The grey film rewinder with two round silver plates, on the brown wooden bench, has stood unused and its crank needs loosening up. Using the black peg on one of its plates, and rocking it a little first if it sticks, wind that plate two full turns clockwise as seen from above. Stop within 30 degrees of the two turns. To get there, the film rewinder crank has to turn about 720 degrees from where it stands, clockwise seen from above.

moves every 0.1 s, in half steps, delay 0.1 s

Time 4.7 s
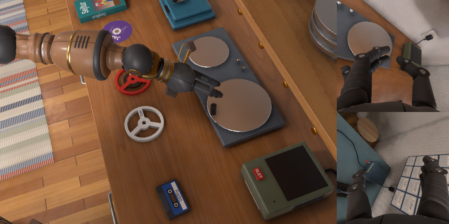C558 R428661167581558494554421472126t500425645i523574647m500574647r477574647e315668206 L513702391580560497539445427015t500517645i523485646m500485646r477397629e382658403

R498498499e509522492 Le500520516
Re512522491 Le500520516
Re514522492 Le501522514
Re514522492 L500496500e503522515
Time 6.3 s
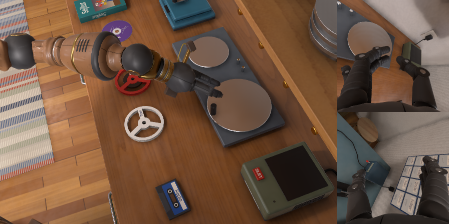C558 R428661166581558494554421472126t500425645i523574647m500574647r477574647e328688198 L513701391580560497539445427015t500517645i523485646m500485646r477397629e385678415

Re517516494 Le505522507
Re517516494 Le505522507
Re517516494 Le506524506
Re517514494 Le506524506
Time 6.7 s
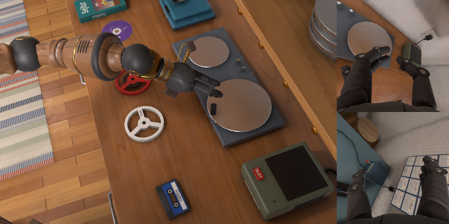C558 R428661166581558494554421472126t500425645i523574647m500574647r477574647e331692197 L513701391580560497539445427015t500517645i523485646m500485646r477397629e386683416

Re517514494 Le507524504
Re516514496 Le507526504
Re516512496 L500500500e508526502
Re516512496 Le506526501
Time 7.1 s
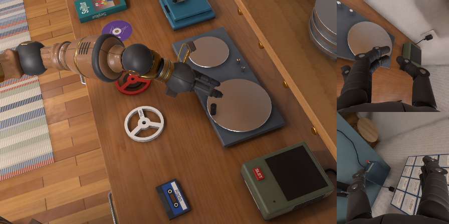C558 R428660166581558494554421472126t500425645i523574647m500574647r477574647e335695195 L513701391580560497539445427015t500517645i523485646m500485646r477397629e388689417

Re516512496 Le507526500
Re515510497 Le507528500
Re515510497 Le508528498
Re515510497 Le511528497
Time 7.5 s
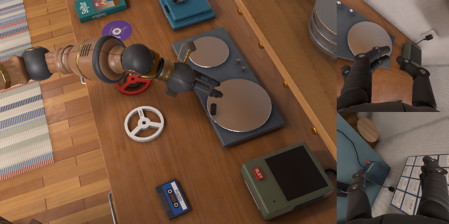C558 R428661166581558494554421472126t500425645i523574647m500574647r477574647e338697194 L513701391580560497539445427015t500517645i523485646m500485646r477397629e390695417

Re515510497 Le509530496
Re514510499 Le510530494
Re514508499 Le510530494
Re513508498 Le511530493
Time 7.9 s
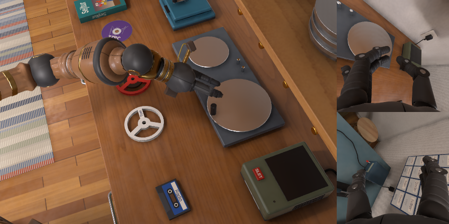C558 R428661166581558494554421472126t500425645i523574647m500574647r477574647e341699194 L513701391580560497539445427015t500517645i523485646m500485646r477397629e392702416

R499500502e512508500 Le512532491
Re512508500 Le512530491
Re509504500 L500500500e509526492
Re507504500 Le508522493
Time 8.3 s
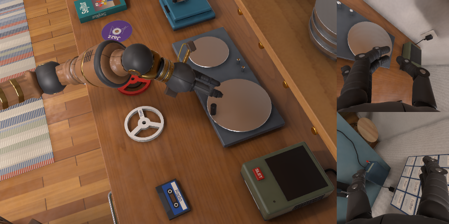C558 R428661167581558494554421472126t500425645i523574647m500574647r477574647e343700194 L513701391580560497539445427015t500517645i523485646m500485646r477397629e395708413

Re507504500 Le508520493
Re504504500 Le507518495
R500500500e504504500 L499502502e506516494
Re504504500 Le506514494
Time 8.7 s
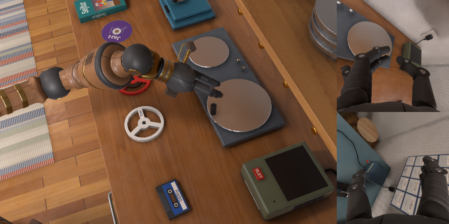C558 R428661167581558494554421472126t500425645i523574647m500574647r477574647e345701194 L513702391580560497539445427015t500517645i523485646m500485646r477397629e397712412

Re504502500 Le506514494
hold
Re502502501 Le505508496
hold
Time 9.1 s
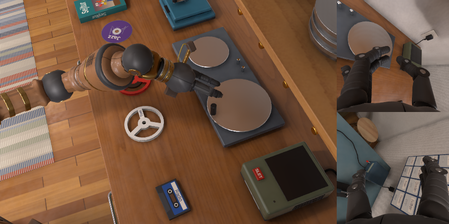C558 R428661167581558494554421472126t500425645i523574647m500574647r477574647e345701194 L513702391580560497539445427015t500517645i523485646m500485646r477397629e398714411

R500502500
hold
hold
hold
L521498484497498498500
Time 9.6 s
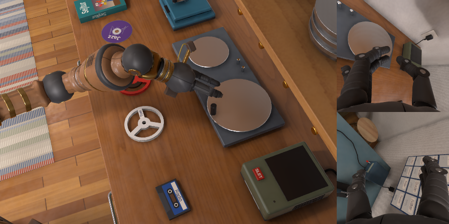C558 R428661167581558494554421472126t500425645i523574647m500574647r477574647e345702194 L513702391580560497539445427015t500517645i523485646m500485646r477397629e398714411

L541496468493496496500
L557500457491494495500
L564504453490492494500
L560514456483490490500
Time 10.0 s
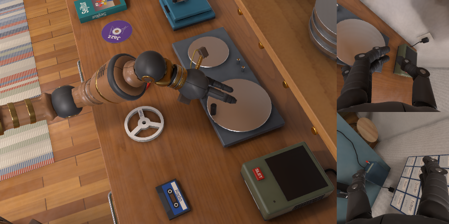C558 R428661166581558493554421472126t500425645i523574647m500574647r477574647e345702194 L527702380582557496540437433015t500517645i523485646m500485646r477397629e408717394

R495496501 L550524469480488486500
R502498504 L531530495480488486500
R506498506 L510530515479488488500
L494518522484490491500
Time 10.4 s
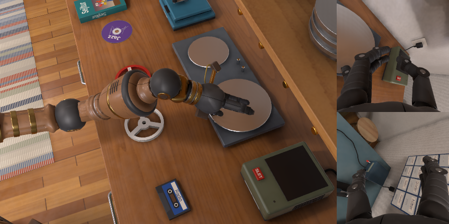C558 R428661167581558494554421472126t500425645i523574647m500574647r477574647e345702194 L533709380587548496539424448015t500517645i523485646m500485646r477397629e407721391

L488510521491494495500
L485506519501496498500
L485506522510496503500
L489506524511496504500
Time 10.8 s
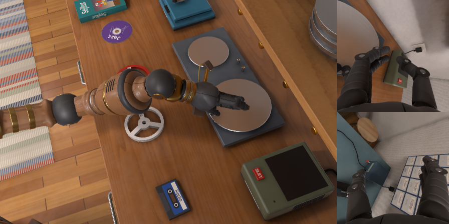C558 R428661166581558494554421472126t500425645i523574647m500574647r477574647e345701194 L530710384588548499541425448015t500517645i523485646m500485646r477397629e404723396

L491504525510496503500
L494502515506498501500
hold
L500498500
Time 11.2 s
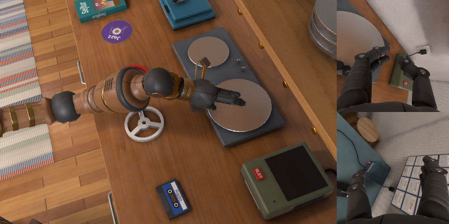C558 R428661166581558494554421472126t500425645i523574647m500574647r477574647e345701194 L529711388587549503542428445015t500517645i523485646m500485646r477397629e403722398

hold
L497498501
R497498501 L498500499
L499500506502500501500
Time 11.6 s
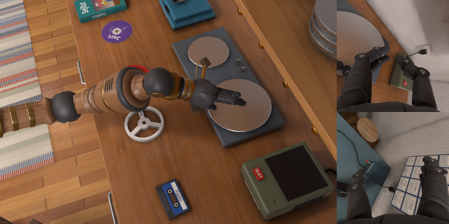C558 R428661167581558494554421472126t500425645i523574647m500574647r477574647e346702194 L529711388587549503542428445015t500517645i523485646m500485646r477397629e403722398

L496502519506498501500
L495502534509496500500
L497500546509496500500r500499499
L506500554510498499500r500500499
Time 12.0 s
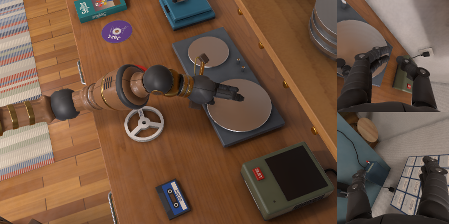C558 R428661167581558494554421472126t500425645i523574647m500574647r477574647e346702194 L528711395587549508544431442015t500517645i523485646m500485646r477397629e402721401

L515502559509500496500
L522498559506506494500r500499499
L529494554501514489500r500498498
L536492546498518483500r500497498
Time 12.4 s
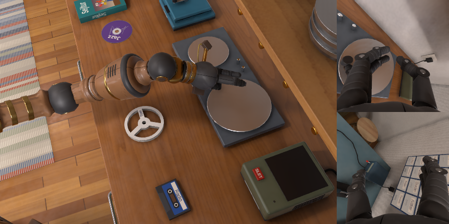C558 R428661166581558494554421472126t500425645i523574647m500574647r477574647e345702194 L533711407589545505538432437015t500517645i523485646m500485646r477400632e402717404

L539490536496516479500r500496496
R499498502 L542488527495512476500r500497497
R504500500 L548492516493508473500
R506502501 L547492506489504471500
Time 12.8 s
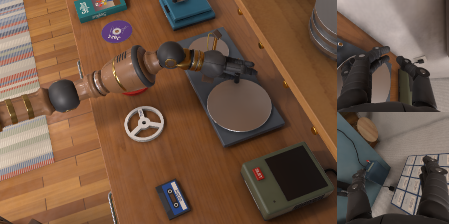C558 R428661166581558494554421472126t500425645i523574647m500574647r477574647e345701194 L544708413596526493516423438015t500517645i523485646m500485646r477397629e406713400

R503500502 L542490499487502474500
L536490489486500476500
L532490479485498478500
L528492472481496480500
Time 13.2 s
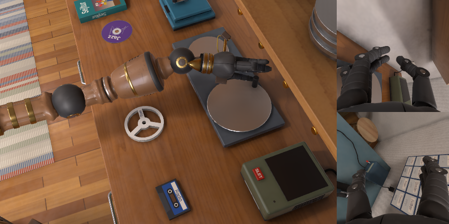C558 R428661166581558494554421472126t500425645i523574647m500574647r477574647e345701194 L552706411599509492503416446015t500517645i523485646m500485646r477397628e412708392

L522492469479496481500r500501501
L519492467475494483500
L515490465469494485500
L513490461468498491500
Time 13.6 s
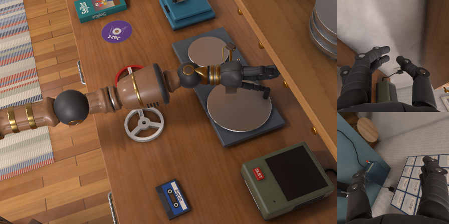C558 R428661166581558494554421472126t500425645i523574647m500574647r477574647e345702194 L556704404600495495493407463015t500517645i523485646m500485646r477397629e415706384

L508492461469502501500
L504492461473510507500
R499498502 L500498459477518512500
L495500456485524519500
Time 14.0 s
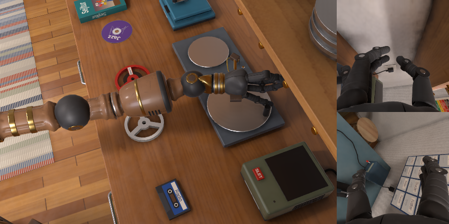C558 R428661166581558494554421472126t500425645i523574647m500574647r477574647e345702194 L558703394599499487497401485015t500517645i523485646m500485646r477397629e416705382

L490502453493526524500
L481502452500526523500
L468502452508524523500
L459504458513518521500
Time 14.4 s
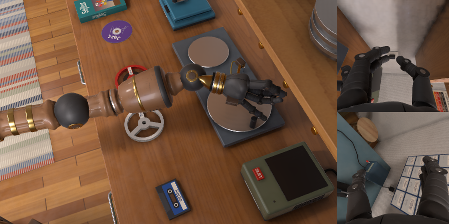C558 R428661166581558494554421472126t500425645i523574647m500574647r477574647e345702194 L552705382594517470512402482015t500517645i523485646m500485646r477398629e415707384

L454504467518508517500
L452504475522500515500
L450506483524492514500
L448506494524486514500
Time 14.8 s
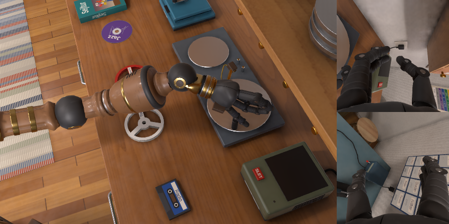C558 R428661166581558494554421472126t500425645i523574647m500574647r477574647e345701194 L543706378591531475523408468015t500517645i523485646m500485646r477398629e409718390

L450508503527484513500
L456508512527484513500
L466508520524488511500
L474508522519494511500
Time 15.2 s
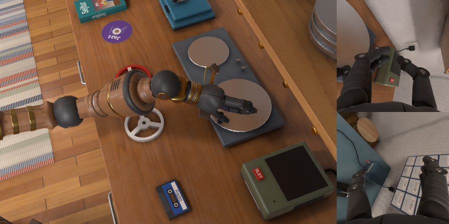C558 R428661166581558494554421472126t500425645i523574647m500574647r477574647e345701194 L533708380590543493536418455015t500517645i523485646m500485646r477398629e405723394

L482506520514496508500
L488506516511498504500
L493502508
hold
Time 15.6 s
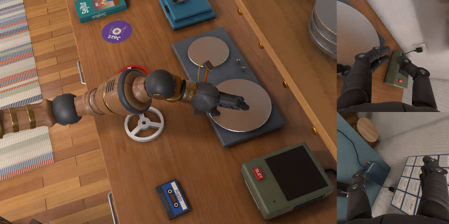C558 R428661167581558494554421472126t500425645i523574647m500574647r477574647e345701194 L530710384588547498540424449015t500517645i523485646m500485646r477398630e404723396

hold
L496500511503498502500
L490504522510496503500
L489504535514496503500
L492506546514494503500
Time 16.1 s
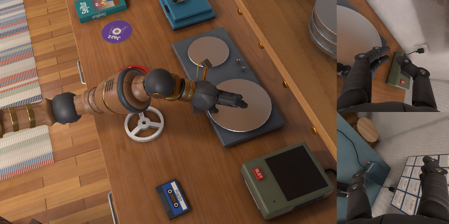C558 R428661166581558494554421472126t500425645i523574647m500574647r477574647e345702194 L529710387587549502542427446015t500517645i523485646m500485646r477398630e403722398

L496504555513494501500
L503502564512496500500r500499499
L511500566508500498500
L520496562504506493500
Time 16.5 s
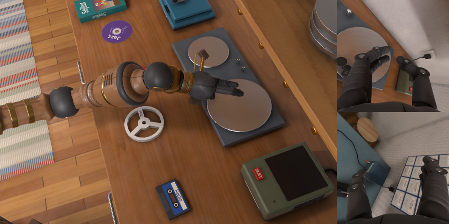C558 R428661166581558494554421472126t500425645i523574647m500574647r477574647e345702194 L529711402587548509544433440015t500517645i523485646m500485646r477398629e401720403

L530494552502514488500
L538494542500518484500
L543492534496516479500
L545490526493512475500
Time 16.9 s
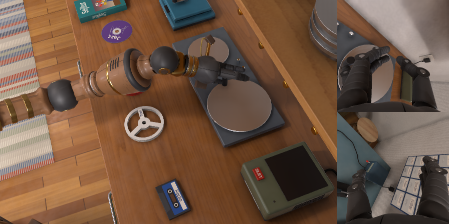C558 R428661167581558494554421472126t500425645i523574647m500574647r477574647e345702194 L536710411592540500531430436015t500517645i523485646m500485646r477397629e403715404

L546490512493508473500
L545490502490504473500
L541490496487502474500
L537490487486500476500
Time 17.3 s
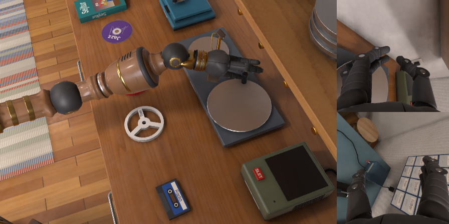C558 R428661167581558494554421472126t500425645i523574647m500574647r477574647e345702194 L546708413598521493512421440015t500517645i523485646m500485646r477397628e409711396

L532492481485498478500
L527492476484498479500
L523492472480496482500
L521490468475494483500
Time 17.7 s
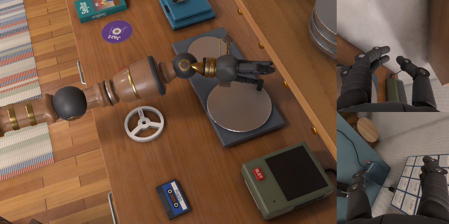C558 R428661167581558494554421472126t500425645i523574647m500574647r477574647e345702194 L553706409600504492499413451015t500517645i523485646m500485646r477397628e414707388

L515490465471494486500
L512490463469496489500r500501501
L510494462469502498500
L506494462472510505500
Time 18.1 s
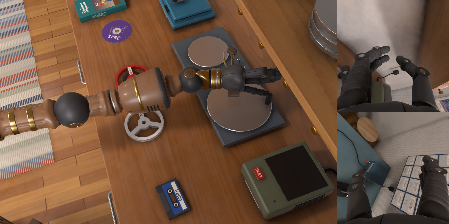C558 R428661166581558494554421472126t500425645i523574647m500574647r477574647e345702194 L557704400600494496493404474015t500517645i523485646m500485646r477397629e416706382

L502494460477516512500
L497498457483522518500
L489502455493526521500
L483504453498526524500
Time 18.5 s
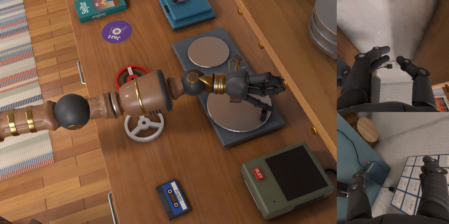C558 R428661166581558494554421472126t500425645i523574647m500574647r477574647e345702194 L557703391598502483500401487015t500517645i523485646m500485646r477397629e416704382

L474504453505524524500
L464502454513520521500
L456504464517510519500
L451504472519502515500
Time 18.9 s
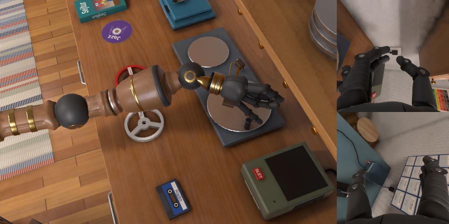C558 R428661166581558494554421472126t500425645i523574647m500574647r477574647e345701194 L550705380592523469516404478015t500517645i523485646m500485646r477398629e413712386

L449504480522494515500
L450504490524488514500
L451506502527484513500
L453510510529484514500
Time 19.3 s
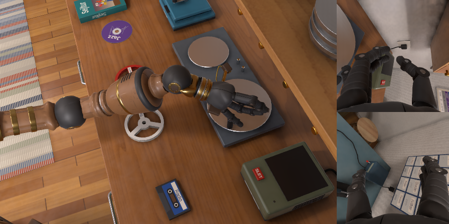C558 R428661166581558494554421472126t500425645i523574647m500574647r477574647e345701194 L540707378591536480527411464015t500517645i523485646m500485646r477398630e407721392

L463510516525488512500
L472508521520492509500
L479506520517496507500
L485504519512498507500
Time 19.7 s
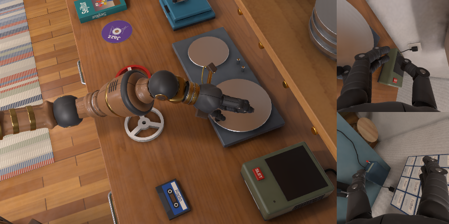C558 R428661166581558494554421472126t500425645i523574647m500574647r477574647e345701194 L532709382589545495538421452015t500517645i523485646m500485646r477398630e405723395

L491502511507498504500
hold
hold
L499480495t500503500i500497500m500497500
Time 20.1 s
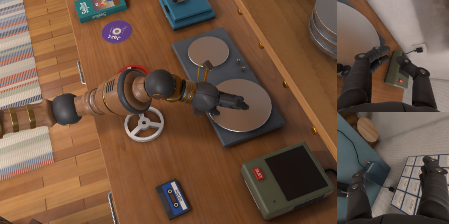C558 R428661166581558494554421472126t500425645i523574647m500574647r477574647e345702194 L530710384588548498540424449015t500517645i523485646m500485646r477398630e404723396

L494458490t500511500i500489500m500489500
L480440486t500519500i500481500m500481500
L464432486t500526500i500475500m500475500
L448436491t500529500i500472500m500472500
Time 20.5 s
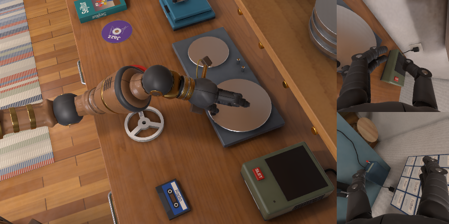C558 R428661166581558494554421472126t500425645i523574647m500574647r477574647e345702194 L526698381588548498540424449045t500532645i523469647m500469647r477398630e406720395

L437446494t500529500i500471500m500471500
L443462495t500530500i500471500m500471500
L455476498t500528500i500475500m500475500
L476490498t500519499i500483499m500483499
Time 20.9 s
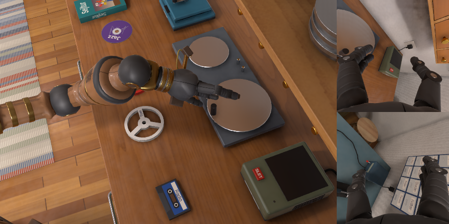C558 R428661167581558494554421472126t500425645i523574647m500574647r477574647e345702194 L515689380588547498540424449104t500560646i523438647m500438647r477398630e402717404

hold
L500500500t500504499
Lt500503499
hold
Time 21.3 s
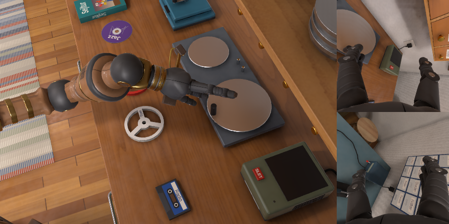C558 R428661166581558494554421472126t500425645i523574647m500574647r477574647e345702194 L513689379588548498540424449126t500575645i523426647m500426647r477398630e402717404

hold
L499498502
L499496502
hold
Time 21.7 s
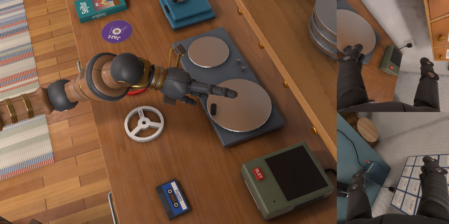C558 R428661166581558494554421472126t500425645i523574647m500574647r477574647e345701194 L513688380588548498540424449126t500576645i523426647m500426647r477398630e402717405

hold
hold
hold
hold
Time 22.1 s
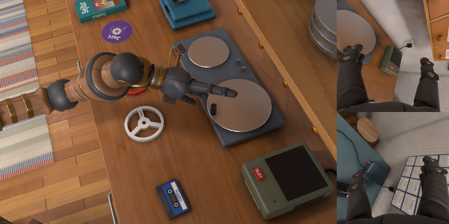C558 R428661166581558494554421472126t500425645i523574647m500574647r477574647e345702194 L513688380588548498540424449126t500576645i523426647m500426647r477398630e402717405

hold
hold
hold
hold
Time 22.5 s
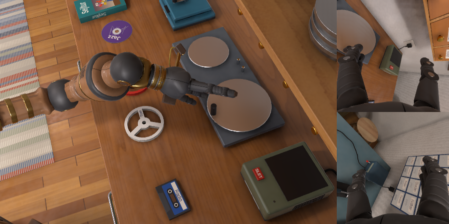C558 R428661166581558494554421472126t500425645i523574647m500574647r477574647e345702194 L513688380588548498540424449126t500576645i523426647m500426647r477398630e402717405

done
